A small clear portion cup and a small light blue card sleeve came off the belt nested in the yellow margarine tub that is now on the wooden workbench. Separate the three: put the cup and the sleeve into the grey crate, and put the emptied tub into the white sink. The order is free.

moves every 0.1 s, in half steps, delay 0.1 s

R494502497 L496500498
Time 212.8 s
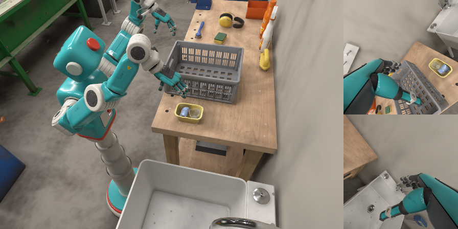C551 R495616367499600500597500476063t510492581i514569582m503570583r492570580l481569568e440618364 L486618450500600500403500525063t510508581i514431582m503430583r492430580l481431568e449625477

R494508497e504508504 L496506498
R494522499e508526503 L496518498e504520498
R494534499e510540503 L498530498e504532496
R494536497e508542505 L498532498e502534496
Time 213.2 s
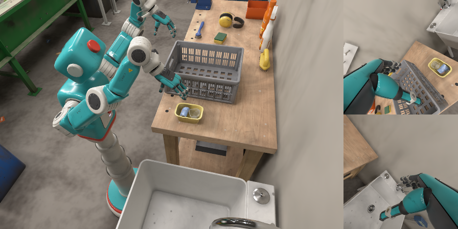C551 R495619367499600500597500476063t510492581i514569582m503570583r492570580l481569568e441620365 L486621450500600500403500524063t510508581i514431582m503430583r492430580l481431568e449627477

R492526497e506532504 L496524498e502526498
Re504516504
hold
L494498497
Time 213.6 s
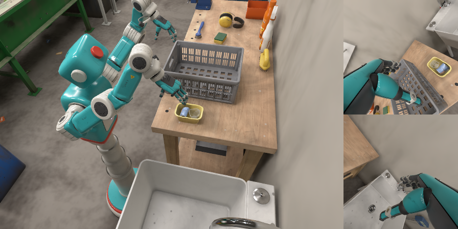C551 R495623367499600500597500476063t510492581i514569582m503570583r492570580l481569568e442627365 L487625450500600500403500524063t510508581i514431582m503430583r492430580l481431568e449633477

hold
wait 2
Lr500502500
Li501500500r500515499l501508503
Lm501500500r501538487l503528502
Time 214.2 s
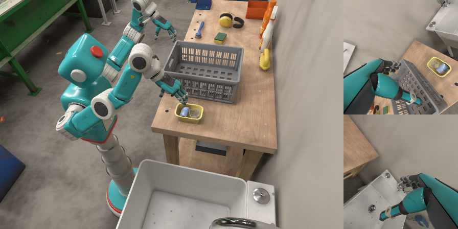C551 R495623367499600500597501476063t510492581i514569582m503570583r492570580l481569568e442627365 L486625450500600500403500524063t510508581i514431582m503430583r492430580l481431568e449633477

Li502500500r501540471l505542487
Lr501528467l504534471
Lm501500500l502517472
Ll500502483
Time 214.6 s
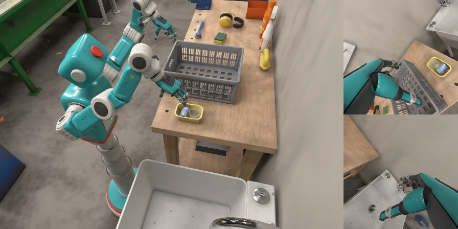C551 R495623367499600500597501476063t510492581i514569582m503570583r492570580l481569568e442627365 L486625450500600500403500524063t510508581i516431582m504430583r493473555l486472558e449633477

Ll500499494
L498506496500498500500t500490501i500508501m500508500r500499497l500499497
L507532489500494500500t500486501i500514501m500512500e499514510
L516558481500490502500t500487500m500512500e501526516
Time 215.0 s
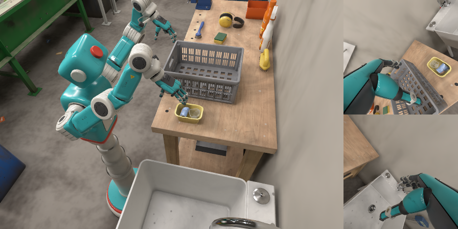C551 R495623367499600500597501476063t510492581i514569582m503570583r492570580l481569568e442627365 L486625450500600500403500524063t510506582i516432583m504432583r493474546l486474541e449633477

L522578478500488504500t500490500i500510500m500512500e507534517
L524590472500486504500t500489500i500510500m500512500
L527594470500484504500t500492500i500511500m500512500
L527592470500484504500t500494500i500506500m500505500
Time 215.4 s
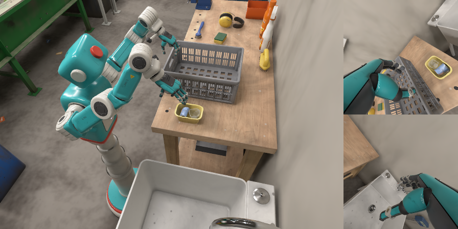C551 R495623367499600500597500476063t510492581i514569582m503570583r492570580l481569568e442627365 L492641446497600500401497515034t510491582i516447583m504447583r493473544l486474540e450640481

L526592472500486504500t500495500i500506500m500505500
L526592472500486504500t500496500m500503500
L526594472502484504500t500497499i499504499m500503499
L527594470502484504500t500498500i500501500m500502500
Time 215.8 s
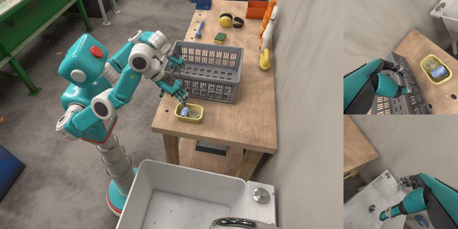C551 R495623367499600500597501476063t510492581i514569582m503570583r492570580l481569568e442627365 L498662440494600499400494504018t510484582i516456583m504455583r493473544l486474540e453646481

L527592470500484504500t500499500
L526592472500484504500i500499500
L526592472500484504500
L526592472500486504500
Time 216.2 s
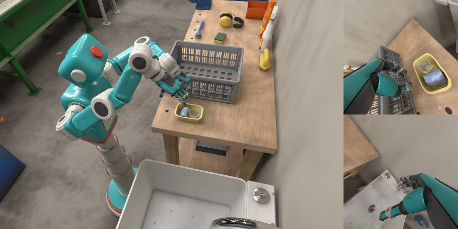C551 R495623367499600500597501476063t510492581i514569582m503570583r492570580l481569568e442627365 L505682434490600499401490492015t510482582i516457583m504457583r493473544l486474540e459652477

L526592474500486504500e530528460
L524584480500486502500
L517568487500488502500
L511548493500492502500
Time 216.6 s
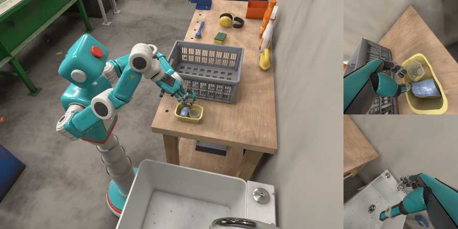C551 R495623367499600500597501476063t510492581i514569582m503570583r492570580l481569568e442626365 L511702429487599497403487481015t510482582i515457583m504457583r493473544l486474540e464659469

L504522496
hold
hold
hold
hold
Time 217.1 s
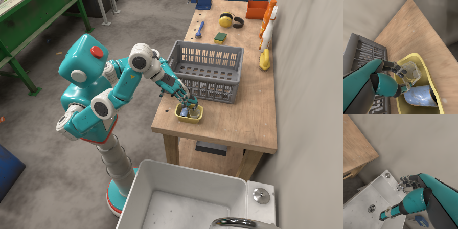C551 R495623367499600500597501476063t510492581i514569582m503570583r492570580l481569568e442626365 L513709428486599497403486478015t510482582i515457583m504457583r493473544l486474540e466662466

L496498498
L494496497
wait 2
L496502498
L496518498
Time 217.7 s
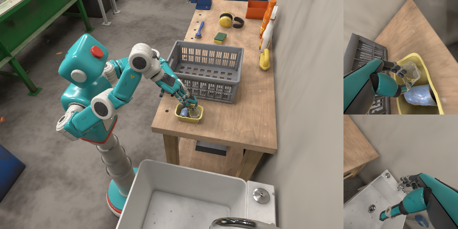C551 R495623367499600500597501476063t510492581i514569582m503570583r492570580l481569568e442626365 L513708428486599497403486478015t510482582i515457583m504457583r493473544l486474540e466662467

L496534496
L498536496
L498532498
L496526498
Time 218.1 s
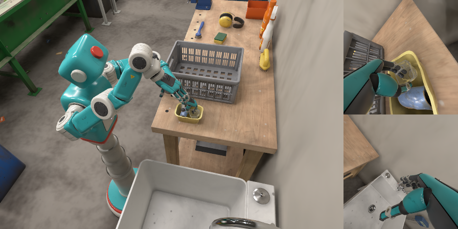C551 R495623367499600500597501476063t510492581i514569582m503570583r492570580l481569568e442626365 L513714427486599497404486478015t510482582i515457583m504457583r493473544l486474540e466664465

L496522498
L500518500
L502514500
hold
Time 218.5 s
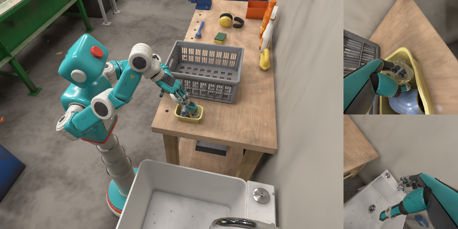C551 R495623367499600500597501476063t510492581i514569582m503570583r492570580l481569568e442626365 L513720427486599497403486478015t510482582i515457583m504457583r493473544l486474540e466667464

hold
hold
Lt500495500i500505500m500505500
L494498499
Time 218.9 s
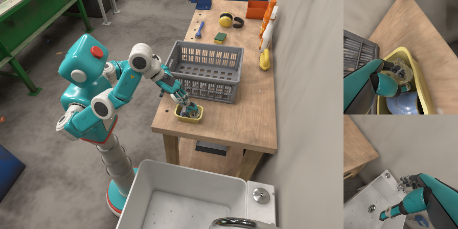C551 R495623367499600500597501476063t510492581i514569582m503570583r492570580l481569568e442626365 L513721427486599497403486478015t510482582i515457583m504457583r493473544l486474540e467667464

L492500499t500494500i500505500m500506500
L492500497t500494500i500506500m500506500
L494498497t500498500i500504500m500503500
Lt501491497i499504498m500503498l500500499
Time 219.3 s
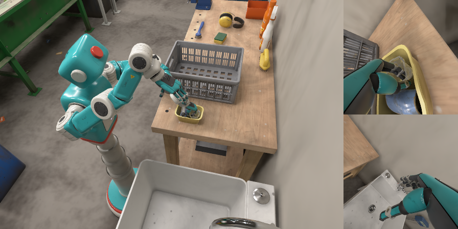C551 R495623367499600500597501476063t510492581i514569582m503570583r492570580l481569568e442626365 L513721427487599497403486478006t510478583i516462584m504463584r493473544l486474540e466668464

Lt502484493i498506497m499506496r500500498l500500498
Lt502479491i498508496m499508495l501500498
Lt502482492
L496496500i499510496m500509495r500500498l501500498
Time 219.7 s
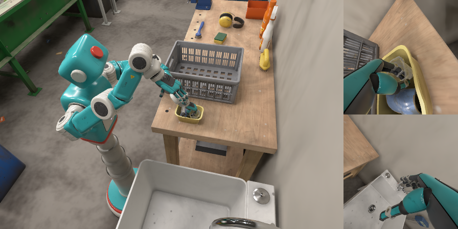C551 R495623367499600500597501476063t510492581i514569582m503570583r492570580l481569568e442626365 L513721427487599497403486478003t510476582i515462583m504463583r493473542l486474538e466668464

L496482500
L496466500500502500500r500500498
L494456499
L496452498m497508496r500500498l500500498e502474500
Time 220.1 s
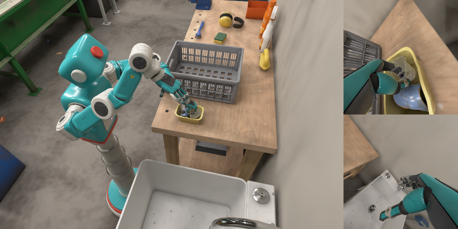C551 R495623367499600500597501476063t510492581i514569582m503570583r492570580l481569568e442626365 L513716427487599497403486479002t510475582i516463583m506464582r493473540l486474536e466666465

L496444498
L496436500
L496440500
L496454498
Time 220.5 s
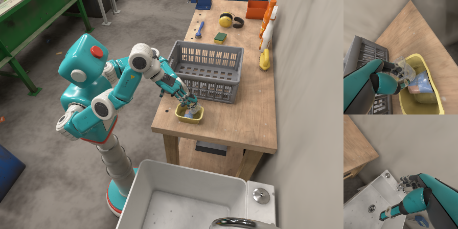C551 R495623367499600500597501476063t510492581i514569582m503570583r492570580l481569568e442627365 L512704427487599497403486479002t510475582i516463583m504463583r493474539l486474535e466660467

L496474498
Lt504483492r500499499l500499499
hold
hold
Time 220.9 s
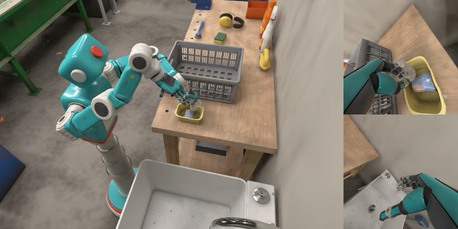C551 R495623367499600500597501476063t510492581i514569582m503570583r492570580l481569568e442627365 L512700427486599497403486479002t510475582i516463583m504463583r493473538l486473534e466658467

L498476518500496500500
L501450538500492500500
L502432552502488500500
L501422560502486500500
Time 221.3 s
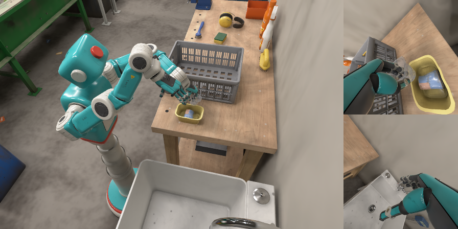C551 R495623367499600500597501476063t510492581i514569582m503570583r492570580l481569568e442627365 L513693432486599496404486475002t511475582i517463583m504463583r493473538l486473534e464656469

L502420564502486500500t502484493i497510495r500499499
L504422569502486498500
L503432577502486498500
L505442585500486500500
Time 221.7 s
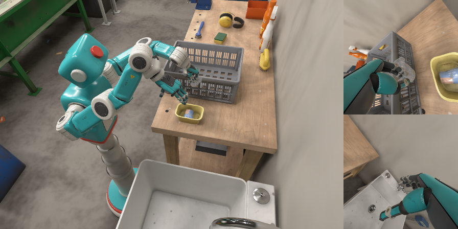C551 R495623367499600500597501476063t510492581i514569582m503570583r492570580l481569568e442627365 L515676447488599496407487465002t510475582i515462583m503464582r493472537l486473533e460651474

L506458593500484500500e485484513
L506474597502484500500
L506486599502486500500
L505494601502486500500
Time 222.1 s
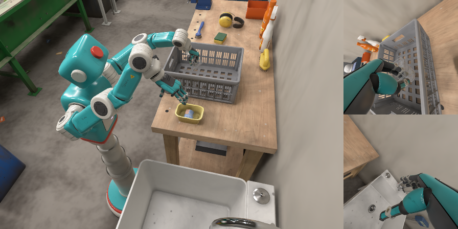C551 R495623367499600500597501476063t510492581i514569582m503570583r492570580l481569568e442626365 L516669468487599495412486454002t510475582i515462582m503464582r493472537l486473533e456648478

L505500601502486498500
L506510599502486498500
L505532587502488498500
L502558570502490500500
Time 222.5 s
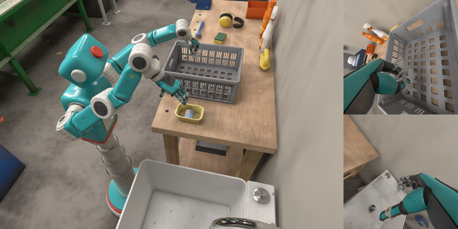C551 R495623367499600500597501476063t510492581i514569582m503570583r492570580l481569568e442626365 L519670490488599494417487446002t510475582i515462582m503464582r493472537l486473533e456649479

L500582544502494500500
L498596518
L496600504
L494600497
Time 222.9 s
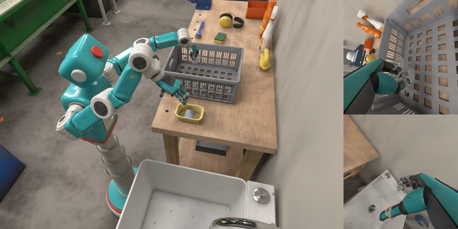C551 R495623367499600500597501476063t510492581i514569582m503570583r492570580l481569568e442626365 L520689498488599494419487443002t510475582i515462582m503464582r493472537l486473533e456655481

L494596496
L494588496e509528489
L494568497
L496544498
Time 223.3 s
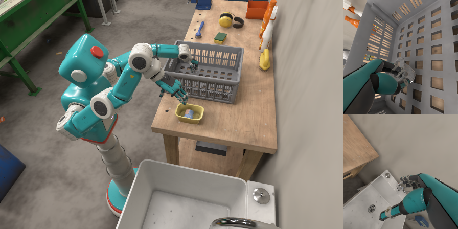C551 R495623367499600500597500476063t510492581i514569582m503570583r492570580l481569568e441626365 L519709498488599495419487443002t510475582i515462582m503464582r493472537l486473533e455663481

L494534496
L494528497
L494516497
hold
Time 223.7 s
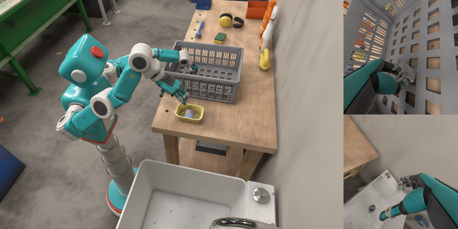C551 R495623367499600500597501476063t510492581i514569582m503570583r492570580l481569568e441626366 L520717499489599494419487443002t510475582i515462582m503464582r493472537l486473533e457666479

Lt501484494
hold
hold
hold
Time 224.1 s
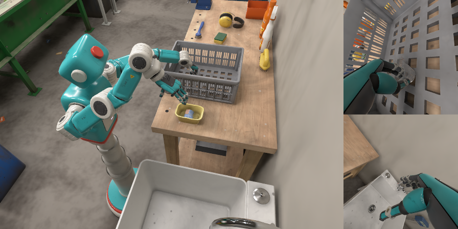C551 R495623367499600500597501476063t510492581i514569582m503570583r492570580l481569568e441626366 L520717499489599494419487443002t510475582i515463582m503464582r493472537l486473533e457667479

L492496495
hold
L492496495
hold
